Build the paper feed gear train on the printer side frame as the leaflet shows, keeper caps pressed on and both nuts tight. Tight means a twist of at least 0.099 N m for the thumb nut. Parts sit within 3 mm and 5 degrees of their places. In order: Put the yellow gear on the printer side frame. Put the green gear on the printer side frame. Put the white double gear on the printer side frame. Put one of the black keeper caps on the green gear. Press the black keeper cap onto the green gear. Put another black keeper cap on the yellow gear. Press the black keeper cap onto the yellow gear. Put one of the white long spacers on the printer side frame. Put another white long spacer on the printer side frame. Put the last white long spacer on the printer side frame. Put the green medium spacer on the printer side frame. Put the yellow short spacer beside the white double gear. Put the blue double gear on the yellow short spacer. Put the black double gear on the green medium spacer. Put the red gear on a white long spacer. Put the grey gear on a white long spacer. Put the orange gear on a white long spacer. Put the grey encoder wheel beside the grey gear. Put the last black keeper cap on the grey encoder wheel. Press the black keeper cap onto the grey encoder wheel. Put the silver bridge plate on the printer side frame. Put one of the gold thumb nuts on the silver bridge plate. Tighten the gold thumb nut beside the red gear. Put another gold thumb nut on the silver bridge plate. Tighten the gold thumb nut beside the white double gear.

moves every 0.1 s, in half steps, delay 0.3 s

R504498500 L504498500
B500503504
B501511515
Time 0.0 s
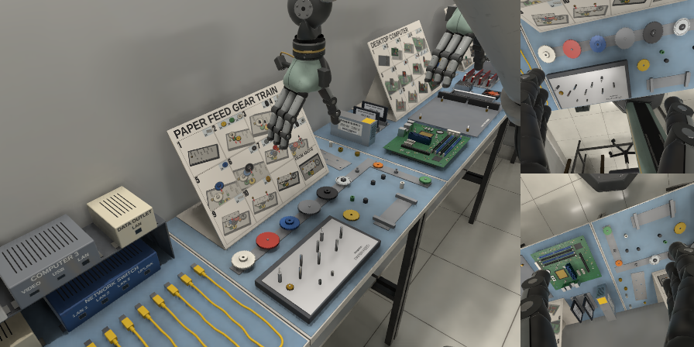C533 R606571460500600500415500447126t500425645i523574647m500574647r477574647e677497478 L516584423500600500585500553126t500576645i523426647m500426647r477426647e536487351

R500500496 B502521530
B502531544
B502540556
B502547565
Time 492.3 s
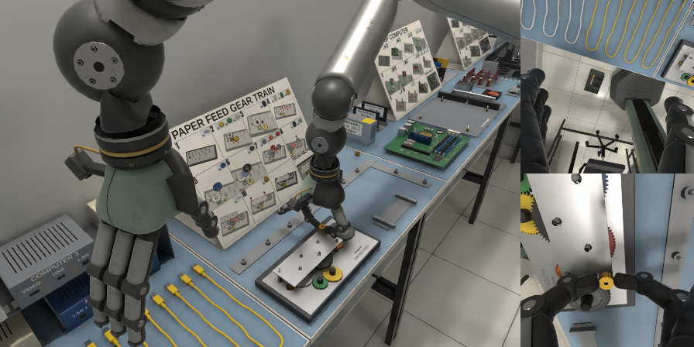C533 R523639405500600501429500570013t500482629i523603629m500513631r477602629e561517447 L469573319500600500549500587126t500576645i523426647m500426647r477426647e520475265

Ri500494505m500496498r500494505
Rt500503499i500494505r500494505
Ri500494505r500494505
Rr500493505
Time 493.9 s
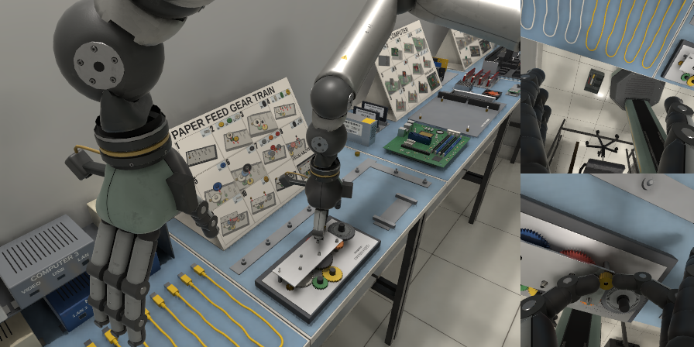C533 R523639406500600500536500593011t500483629i523592638m500512630r477591639e563524452 L469573319500600500549500587126t500576645i523426647m500426647r477426647e521476265

R502498498500542502500
hold
R502500500500504500500
hold
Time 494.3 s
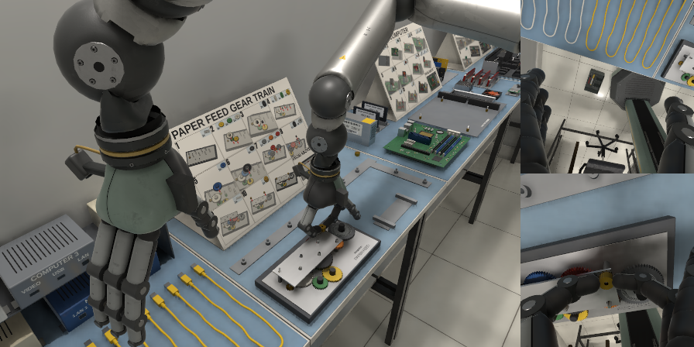C533 R524639406500600500581500558011t500484629i523592638m500512630r477591639e564529455 L469573319500600500549500587126t500576645i523426647m500426647r477426647e520475265

hold
R502498500
Ri500501499m500497499
Rt500501500m500499500
Rt500499500i500501500m500501500
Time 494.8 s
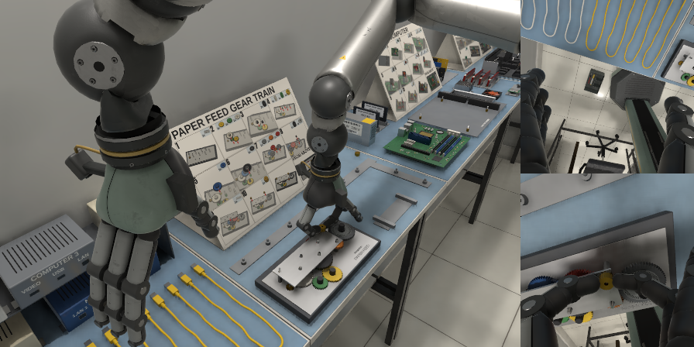C533 R524639406500600500582500557011t500484629i523592638m500512630r477591639e564529455 L469573319500600500549500587126t500576645i523426647m500426647r477426647e520475265

hold
Rt500498500i500502499m500501500
Rm500501500
Rt500496500i500499501m500503500
Rt500497500i500500501m500503500
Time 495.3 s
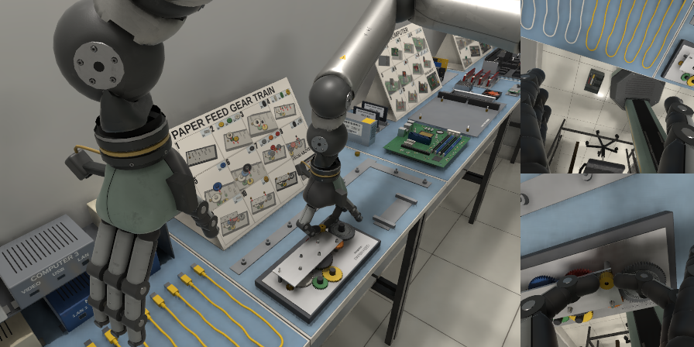C533 R524639406500600500582500557013t500483629i523591639m500514631r477591639e564529455 L469573319500600500549500587126t500576645i523426647m500426647r477426647e520475265

Rt500498500i500501499m500503500r500501499
Ri500506495m500502500r500506495
R504498500500496500500i500508493r500509493
R502500500500480500500i500509493m500501500r500509493
R502500500500460500500r500507494
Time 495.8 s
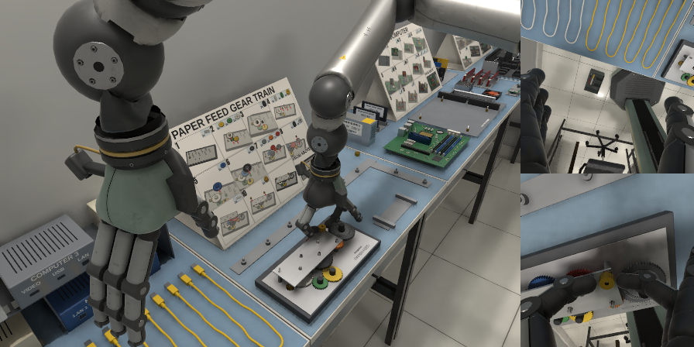C533 R524639406500600500582500557019t500480629i523591638m500517631r477591639e564529455 L469573319500600500549500587126t500576645i523426647m500426647r477426647e520475265

R502498500500436500500i500505496
R502498502500416500500i500504497
R502498502500406502500i500504496r500502499e495474486
R502498502500406500500
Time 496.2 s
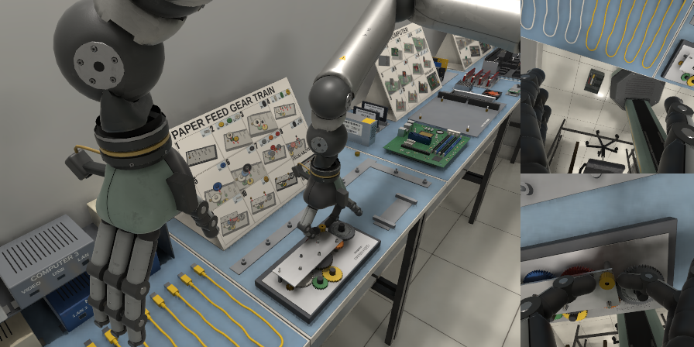C533 R524639406500600500573500568021t500479629i523597634m500518631r477600632e564528454 L469573319500600500549500587126t500576645i523426647m500426647r477426647e520475265

R500498500500406500500i500503497
R500498500500406500500
R502500500500404500500
R502500500500408500500
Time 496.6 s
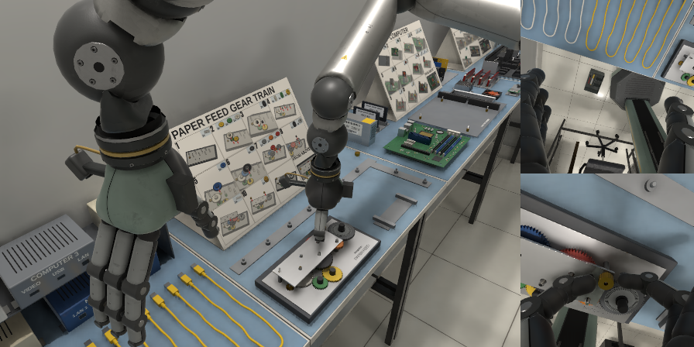C533 R524639406500600500516500599021t500479629i523601631m500518631r477603629e563523451 L469573319500600500549500587126t500576645i523426647m500426647r477426647e520475265

R502498500498426500500
R502498502500446500500
R500498500500472502500
hold
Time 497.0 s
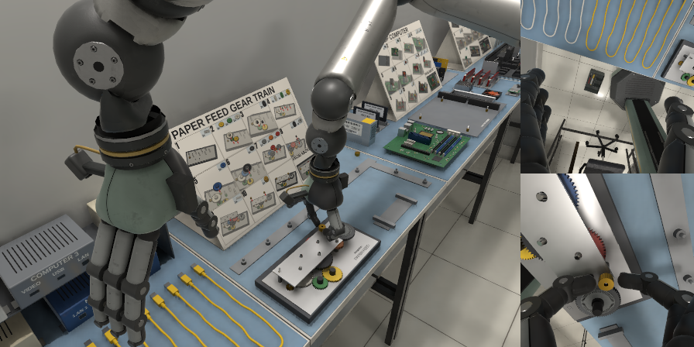C533 R523639406500600500442500582021t500479629i523602629m500518631r477603629e562518448 L469573319500600500549500587126t500576645i523426647m500426647r477426647e520475265

hold
hold
Rt500504500m500496500
Rt500505500m500495500
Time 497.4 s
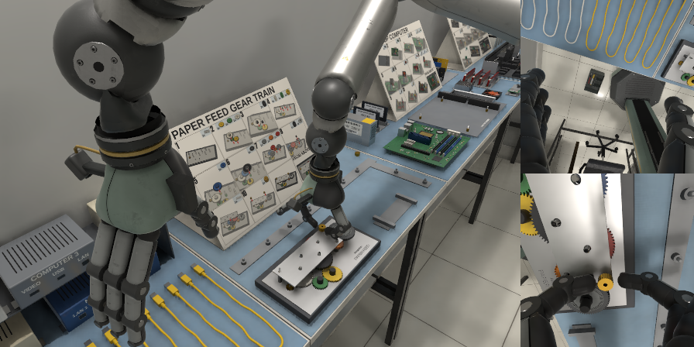C533 R523639405500600500429500570021t500479629i523602629m500518631r477603629e561518447 L469573319500600500549500587126t500576645i523426647m500426647r477426647e520475265

R504498502t500505500m500495500
Rt500501500m500495500
Rt500498500m500495500
Rt500500499m500499499
R502500502t500502498i500497503m500497497r500497502
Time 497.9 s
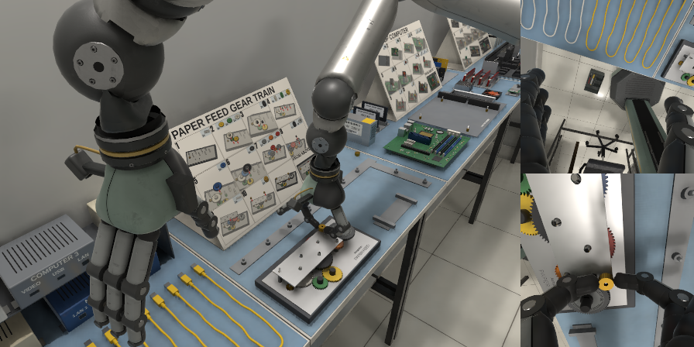C533 R523639405500600500429500570013t500483629i523602629m500514631r477603629e561518448 L469573319500600500549500587126t500576645i523426647m500426647r477426647e520475265

Ri500494505m500498498r500495505
Rt500503499m500497499r500494505
Ri500494505r500494505
Ri500494504r500495504
Ri500495504r500496503
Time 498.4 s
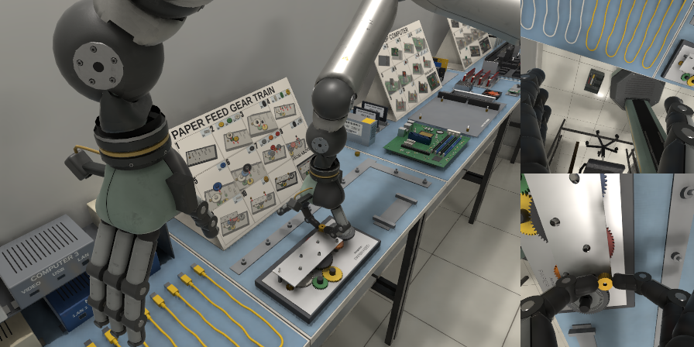C533 R523639406500600500429500570012t500482628i523599632m500512630r477599632e562518448 L469573319500600500549500587126t500576645i523426647m500426647r477426647e520475265

R502498502500510500500i500497502
R502498502500528500500i500498501e498502500
R502498502500552500500
R502498502500576500500
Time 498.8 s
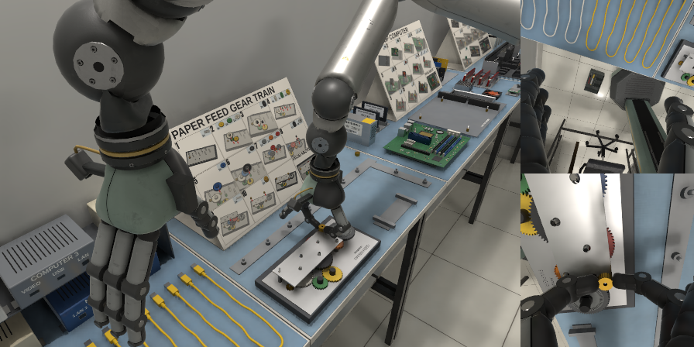C533 R523639406500600500429500571012t500483629i523593637m500512631r477594636e562518448 L469573319500600500549500587126t500576645i523426647m500426647r477426647e520475265

R502498502500590500500r500498501
R504500500500594500500t500503499i500499501
R504500500500594500500i500498502m500497498r500497502
R504500500500594500500t500504499i500497502m500496498r500496502
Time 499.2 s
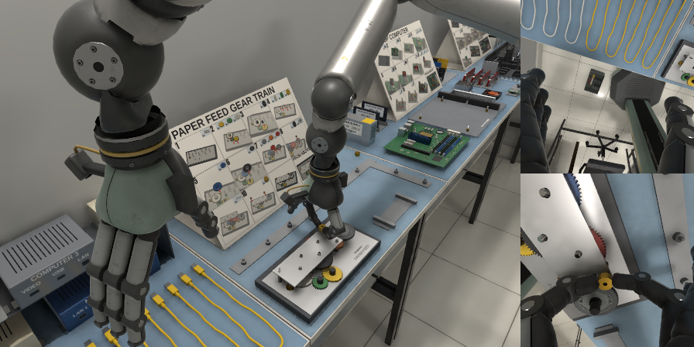C533 R523639406500600500467500595011t500483629i523591638m500512631r477593637e562521450 L469573319500600500549500587126t500576645i523426647m500426647r477426647e520475265

R504500500500594502500t500503499i500497502r500496502e507518512
R504498500500594502500r500497502
R504498500500584500500
R504500500500566500500
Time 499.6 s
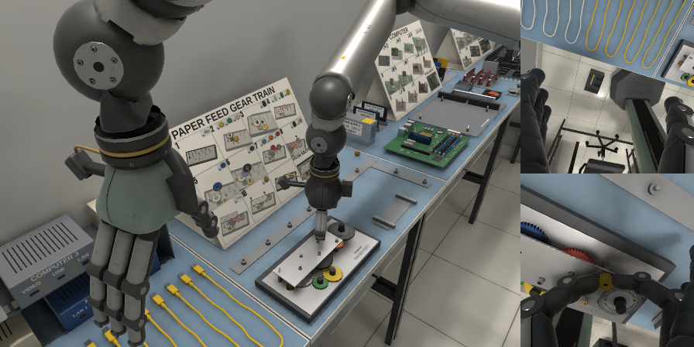C533 R523639406500600500528500596011t500483629i523590639m500512630r477590639e563525452 L469573319500600500549500587126t500576645i523426647m500426647r477426647e520475265

R504500500500542500500
hold
Rt500502499
Ri500501499m500497499r500501499
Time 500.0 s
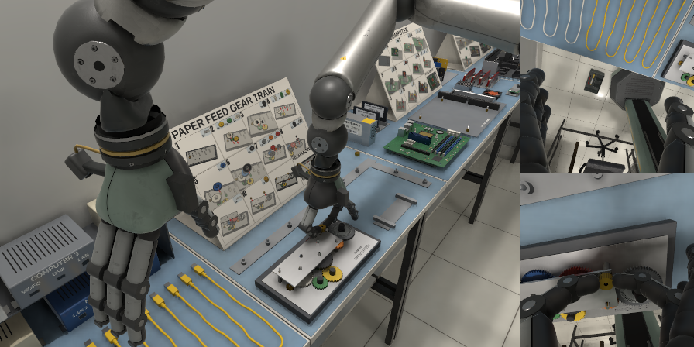C533 R524639406500600500578500563011t500483629i523588640m500512631r477587640e564529454 L469573319500600500549500587126t500576645i523426647m500426647r477426647e521476265

Ri500502499r500502498
Rt500501499i500501499m500498499r500501499
Rt500501500i500499500m500499500r500500501
Rt500499500m500501500r500499501
R502498500
Rt500498500m500501500
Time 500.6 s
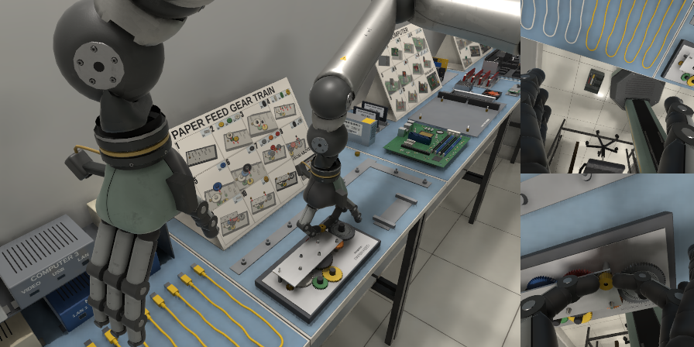C533 R524639406500600500582500557011t500483629i523589639m500512631r477588639e564529455 L469573319500600500549500587126t500576645i523426647m500426647r477426647e521476265

Rm500502500
Rt500495500m500504499
Rt500497500
Rt500498500i500507496m500504500r500507495
Rt500501500i500511493r500511492
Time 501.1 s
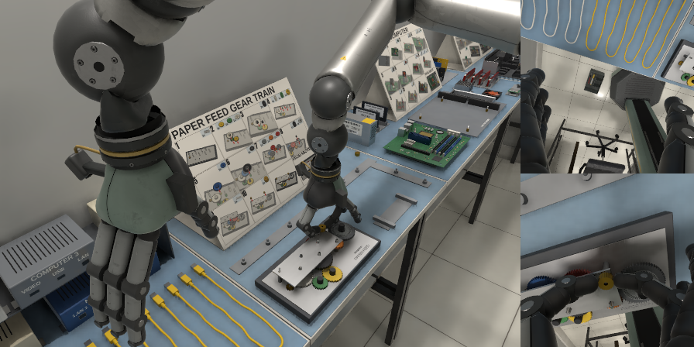C533 R524639406500600500582500557014t500482629i523587640m500514631r477587641e564529454 L469573319500600500549500587126t500576645i523426647m500426647r477426647e521476265

R502500500500490500500t500501500i500512492r500512492
R502500500500472500500i500509493r500509494
R502498500500448500500r500506495
R502498502500424500500i500503497e496480492
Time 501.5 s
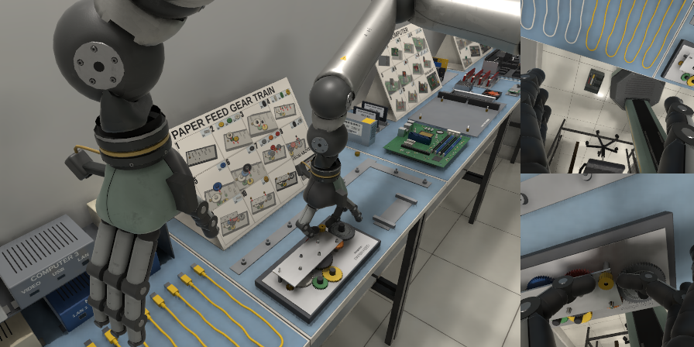C533 R524639406500600500582500557021t500479629i523592637m500518630r477592637e564529454 L469573319500600500549500587126t500576645i523426647m500426647r477426647e521476265

R502500502500410500500i500502498r500502498e495476488
R500500500498408500500r500504496e495478488
R500498500498404500500r500504496
R500496500500406502500
